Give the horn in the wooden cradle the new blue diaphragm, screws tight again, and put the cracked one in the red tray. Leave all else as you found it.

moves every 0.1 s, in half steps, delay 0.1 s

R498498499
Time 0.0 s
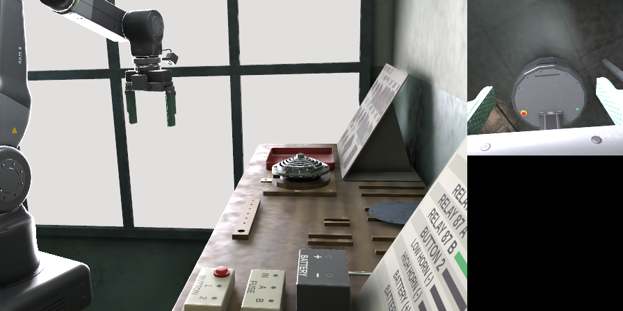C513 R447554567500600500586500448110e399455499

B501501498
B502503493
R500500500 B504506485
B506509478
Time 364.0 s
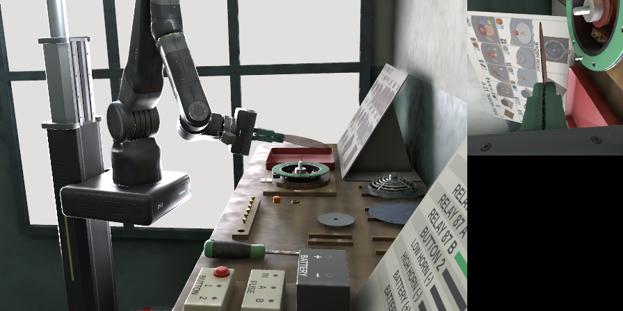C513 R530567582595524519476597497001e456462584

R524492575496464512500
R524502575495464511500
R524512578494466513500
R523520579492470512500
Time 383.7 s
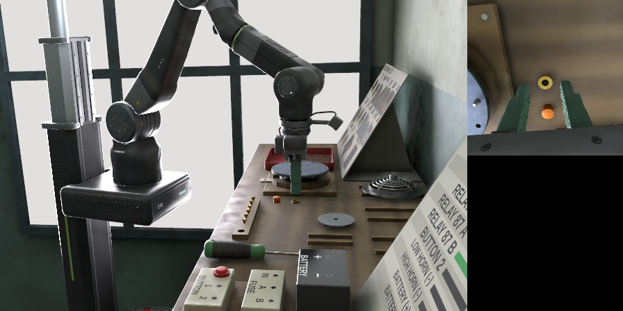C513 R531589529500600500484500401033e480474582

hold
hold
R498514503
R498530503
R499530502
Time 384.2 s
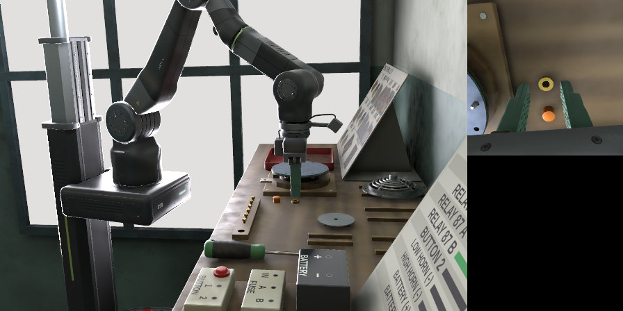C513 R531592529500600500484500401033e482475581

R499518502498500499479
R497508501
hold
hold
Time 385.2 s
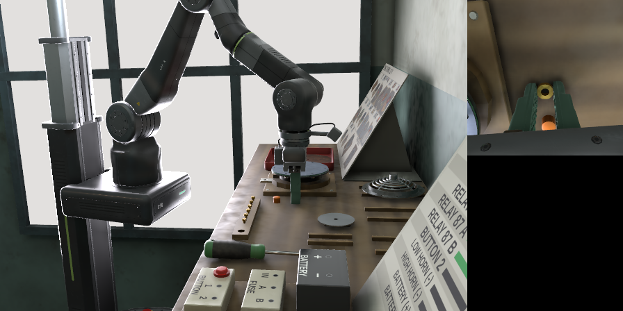C513 R531594529500600500484500401017e482475581

R501444523
R506432541
R511428561
R516432575
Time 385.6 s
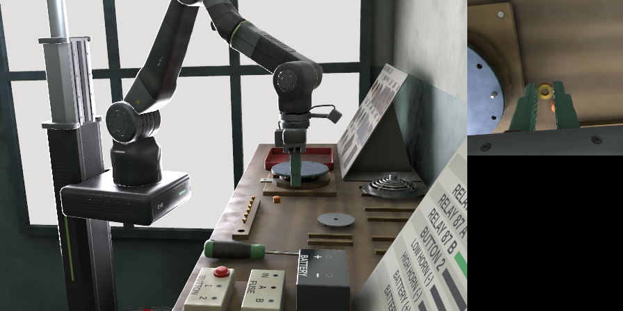C513 R532581535501600499484499401017e476468589

R517448587
R518468593
R516484582
R510496563
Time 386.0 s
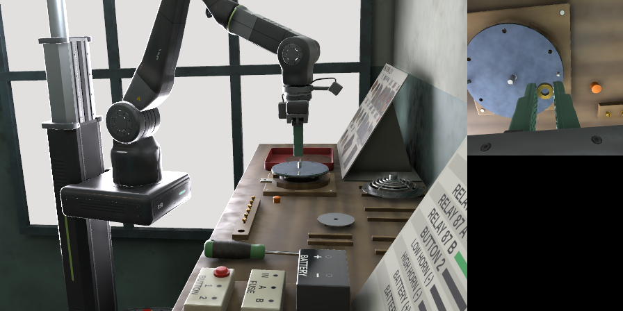C513 R536572554500600499484499401017e472463600

R503504534
R499508512
R499506502
hold
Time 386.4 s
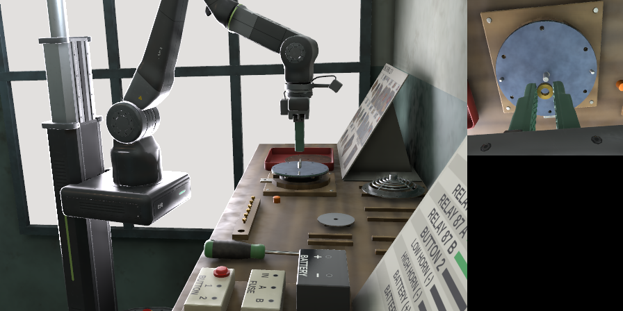C513 R537573560500600500484500401017e472463602

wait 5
R497498501
hold
hold
R498508499
R499520497
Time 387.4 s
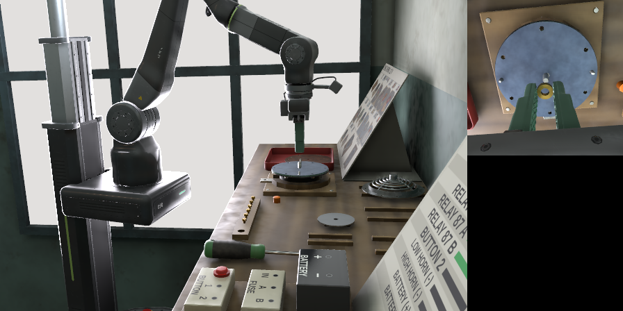C513 R537574560500600500484500401017e472463602

R501522498
R499518502
R497514501
R497508501
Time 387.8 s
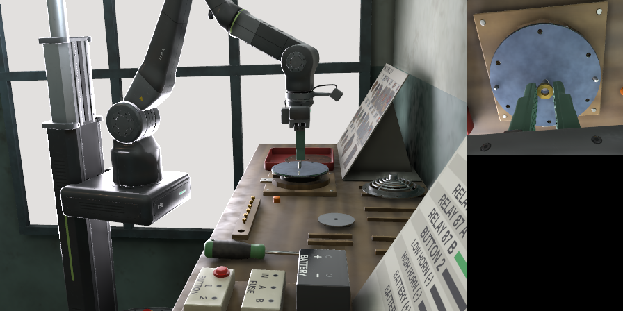C513 R538578560500600500484500401017e475465601

R497508501
R497510501
hold
hold
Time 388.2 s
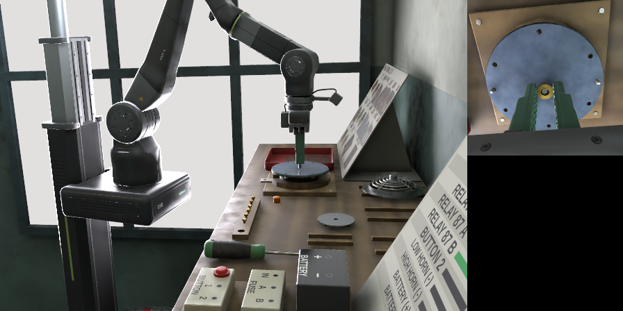C513 R537580560500600500484500401017e475465600

hold
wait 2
R499508502
R500514500
R500512500
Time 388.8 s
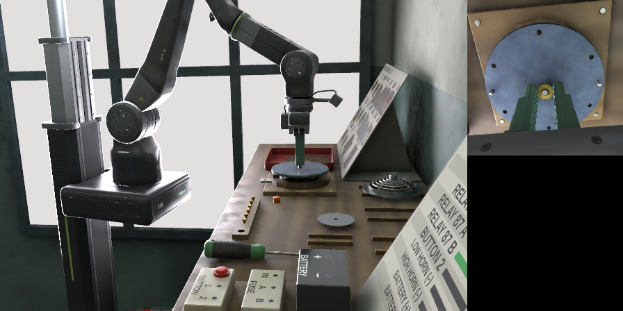C513 R538582560500600500484500401017e476466600

R497506501500500500514
hold
R499500502
hold
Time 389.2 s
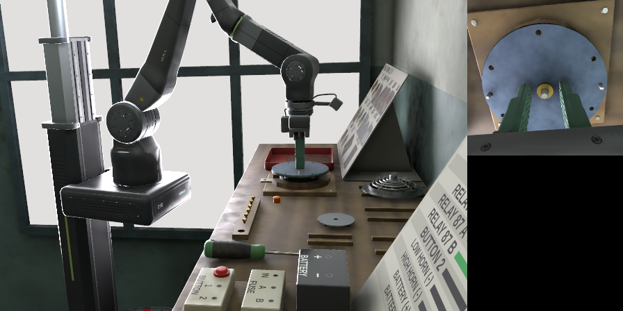C513 R537583560500600500484500401031e477466600

hold
hold
R499480502
R499462502
R496456502
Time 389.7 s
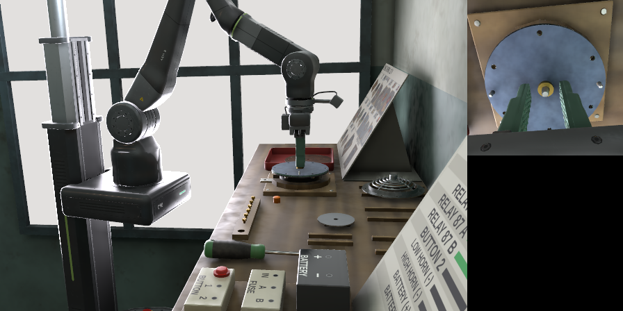C513 R538579560500600500484500401031e475465600

R498460496500500500540
R502476470500500500540
R506494439500500500540
R509504409500500500540
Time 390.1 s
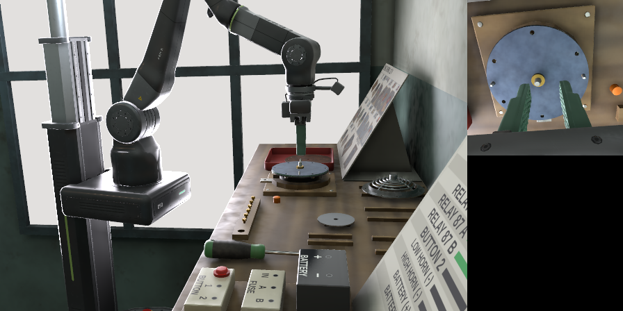C513 R538574553500600500484500401039e474465598

R513506390500500500540
R514506381500500500527
R516508382
R515510387
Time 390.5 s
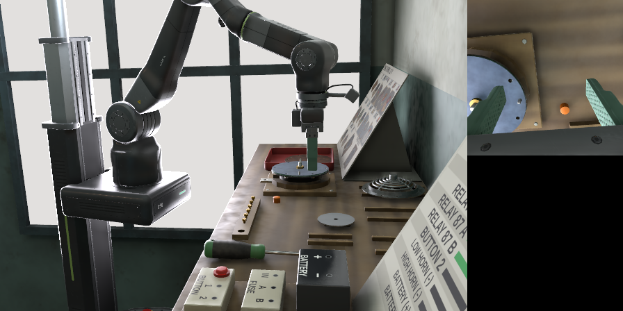C513 R542575527500600500484500401088e482474584

R516516389
R515528391
R515538394
R512542413
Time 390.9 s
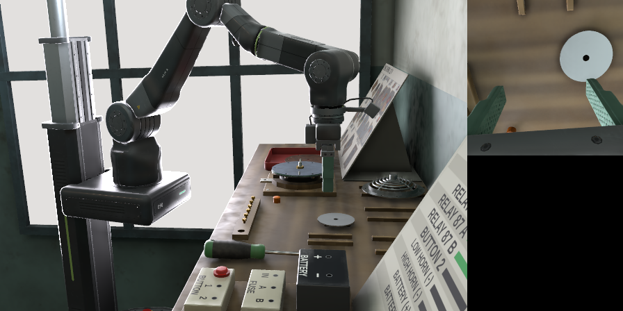C513 R546581503500600501484501401088e490489568

R507538437
R504526469
R500514493
R501502503
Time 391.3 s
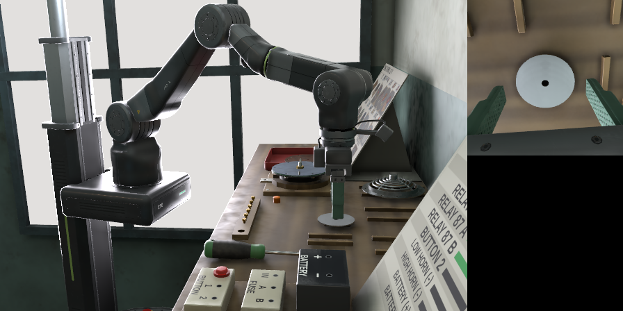C513 R547588494500600500484500401088e492497561

hold
hold
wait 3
R499498504
hold
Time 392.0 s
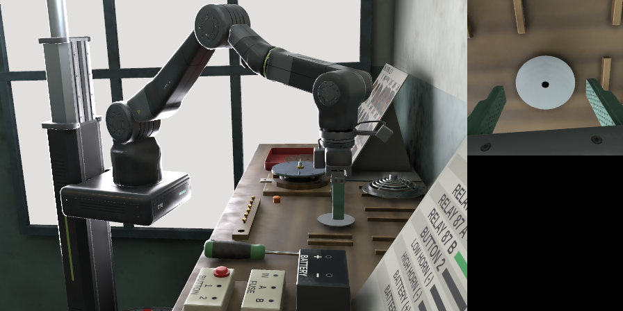C513 R547588494500600500484500401088e493497562

hold
hold
R496512502
R494524501
R497524501
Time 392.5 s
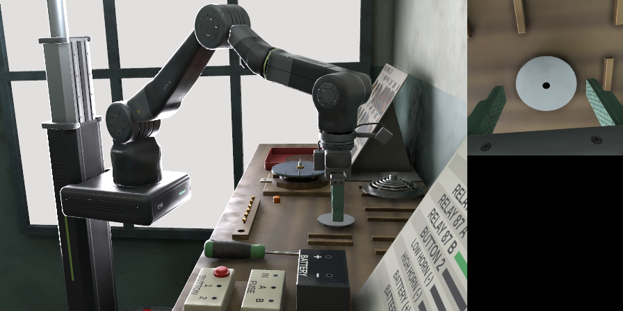C513 R547591494500600500484500401088e493498561

R499518502500500500478
R499510502
hold
hold
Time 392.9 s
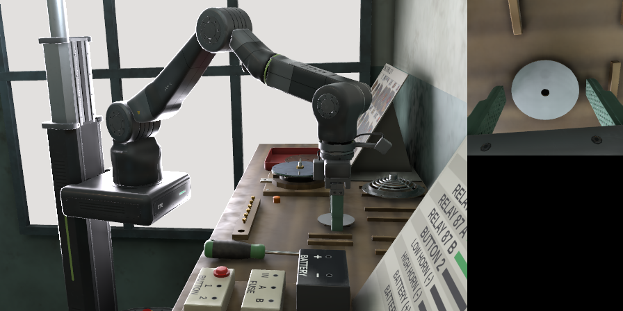C513 R547594494500600500484500401088e493499560

hold
hold
hold
hold
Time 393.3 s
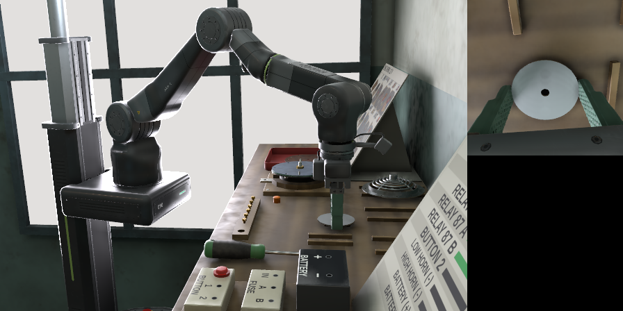C513 R547594494500600500484500401071e493499560

hold
R499498504500500500493
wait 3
R497484501
R497470505
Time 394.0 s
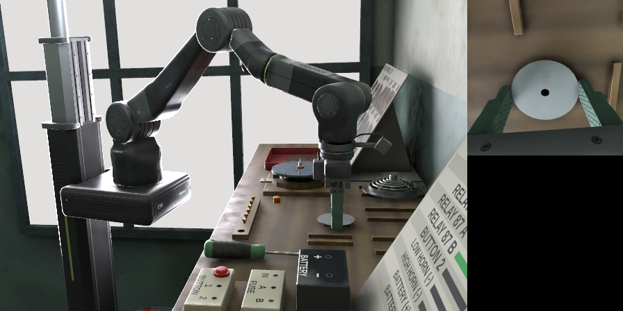C513 R547593494500600500484500401071e493499561

R493450531
R489438565
R485438592
R483450605
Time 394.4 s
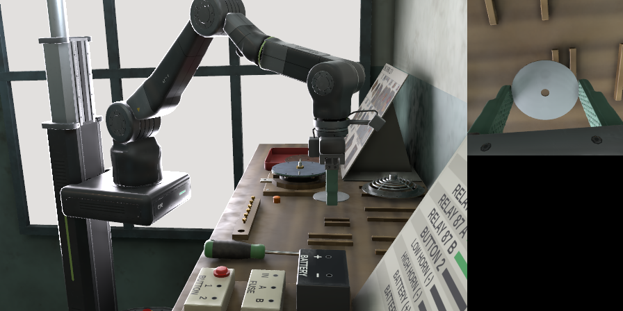C513 R545581506500600500484500401071e488486570

R483466612
R484480618
R485488621
R486490619
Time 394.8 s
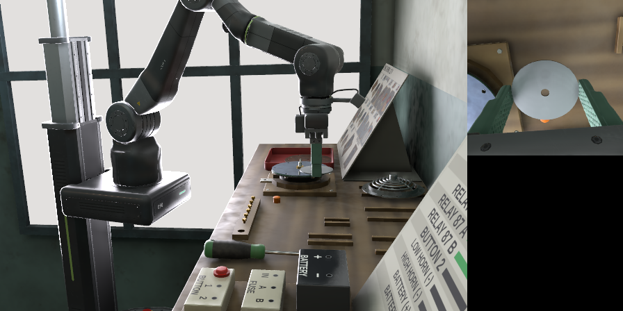C513 R541576531500600500484500401071e481472586

R485494616
R484498611
R486500595
R489502572
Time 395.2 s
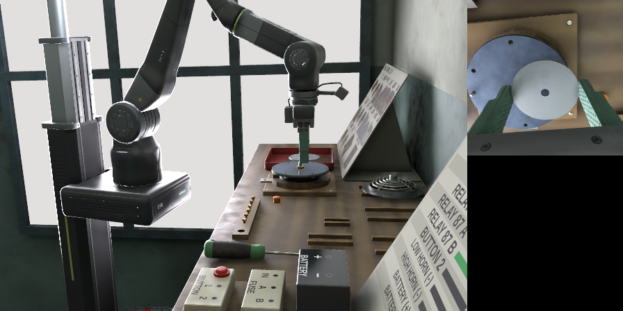C513 R538576555500600500484500401071e475465599

R494506537
R498508510500500500500
R497506501
hold
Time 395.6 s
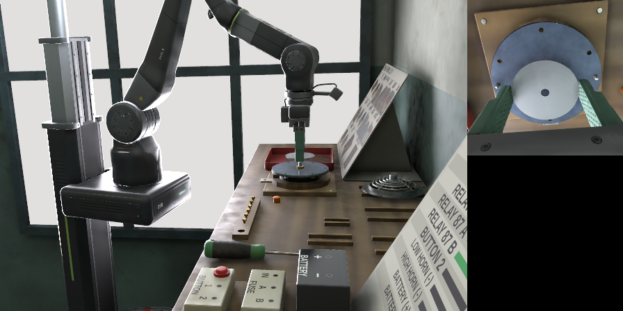C513 R537577560500600500484500401071e474464601

hold
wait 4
R498500499
hold
hold
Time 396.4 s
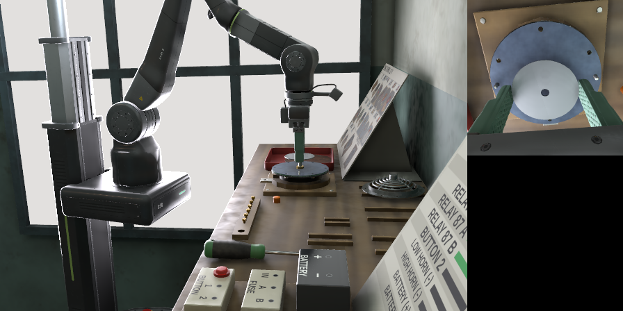C513 R537577560500600500484500401071e474465601

hold
R499504502
R502510501
R500510500
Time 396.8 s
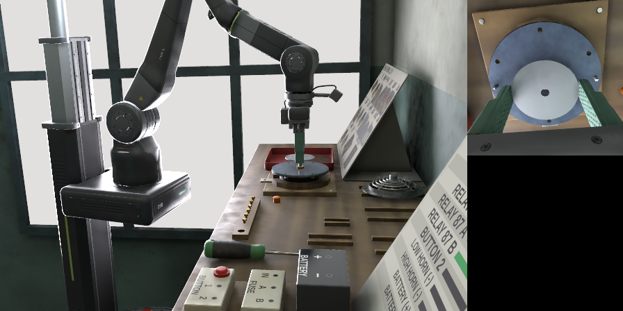C513 R538579560500600500484500401071e475465600

R497506501
R497508501
R499510502
R499506502
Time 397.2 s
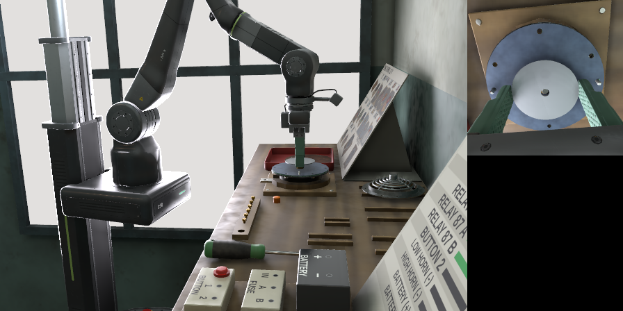C513 R537581560500600500484500401071e476466600

hold
hold
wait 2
R500502500
R500506500
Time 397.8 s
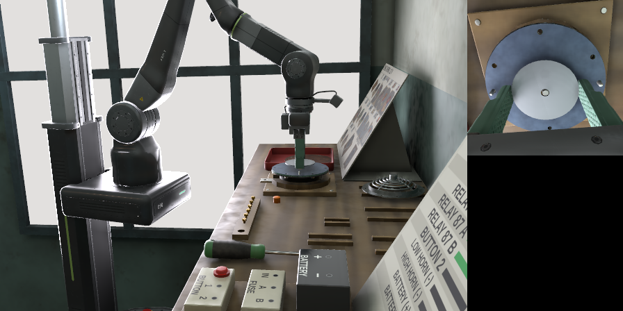C513 R538581560500600500484500401071e476466600

R499508502
R497506501500500500515
hold
hold
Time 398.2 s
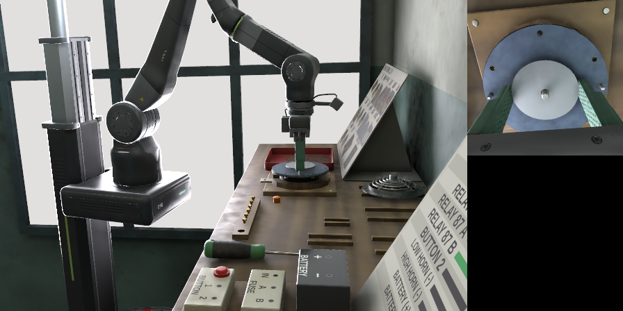C513 R538583560500600500484500401079e477466600

R499498502
hold
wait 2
R499482502
R499464502
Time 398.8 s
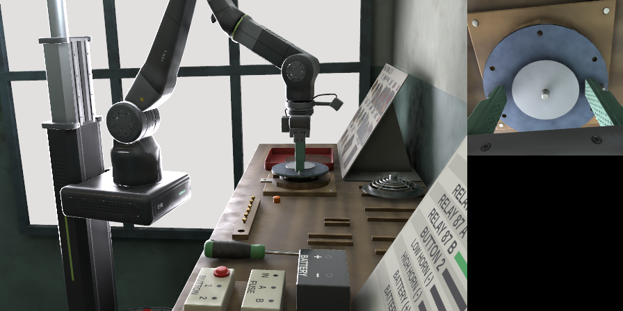C513 R538581560500600500484500401086e476466600

R499458502
R497464498500500500460
R488478482500500500460
R477494460500500500460
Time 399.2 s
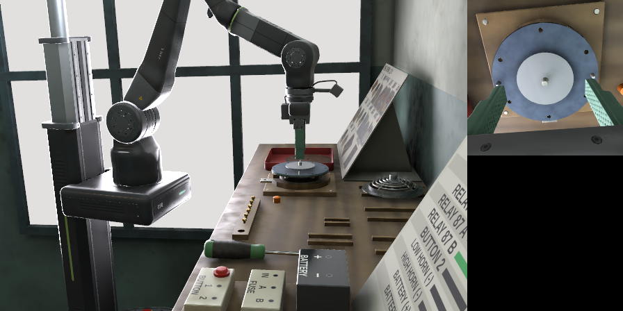C513 R537574558500600500484500401071e473464601

R464504436500500500461
R454510422
R452514418
R453516421
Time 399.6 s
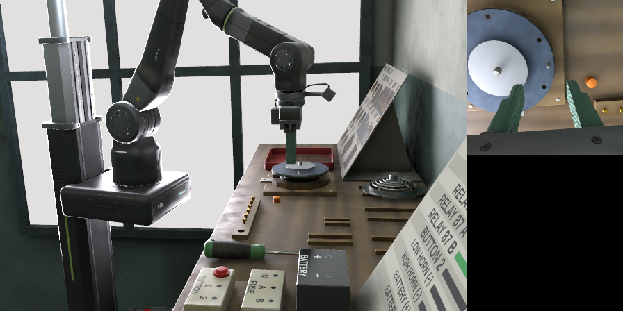C513 R528576542500600500484500401044e471465593

R458520434
R465524452
R479528474
R491528492
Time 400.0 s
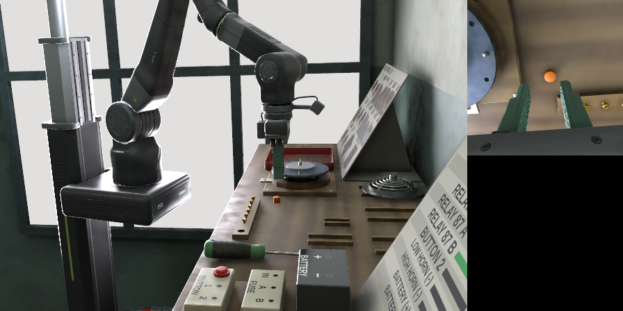C513 R521582531500600500484500401032e472467586

R497526501
R499524502
R499516502
R499510502
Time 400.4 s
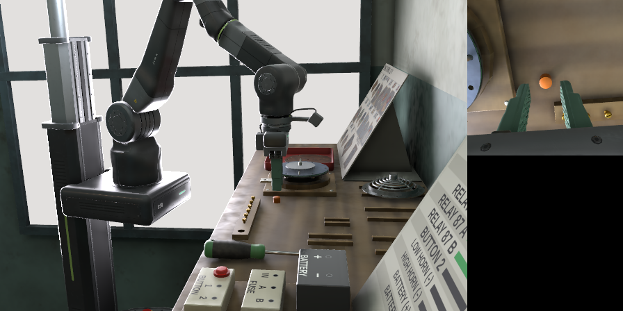C513 R521587530500600500484500401032e474469584

hold
hold
hold
R497514501
R494528501
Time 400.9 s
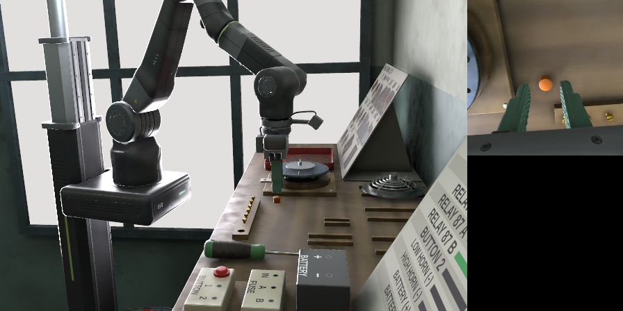C513 R521588530500600500484500401032e475470583

R494526501
R497518501500500500476
R499510502
hold
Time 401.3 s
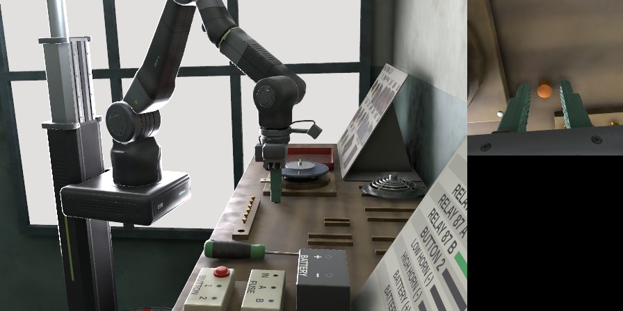C513 R520594530500600500484500401032e477472582

hold
hold
hold
hold
